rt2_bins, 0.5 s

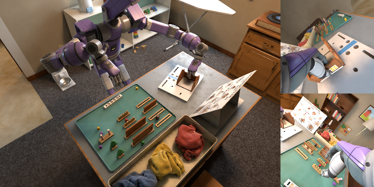R 465 -236 1092, 0 0 -100, 97 26 0, 41, tips 15 19 124, 21 75 126, 4 75 126, -13 75 122. L 576 348 872, 8 1 -100, -30 95 -1, 3, tips 15 -38 125, 24 -56 126, 7 -56 125, -10 -42 56. Base. Camera 1129 -558 1816, -52 39 -76, 61 79 -1

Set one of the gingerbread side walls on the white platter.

0 128 128 128 128 128 128 147 128 128 128 128 128 128 128 128 128 128 128 128 128 128 126 127 128 128 242 126 144 133 130 121 130 129 120 131 128 128 128 128 128 128
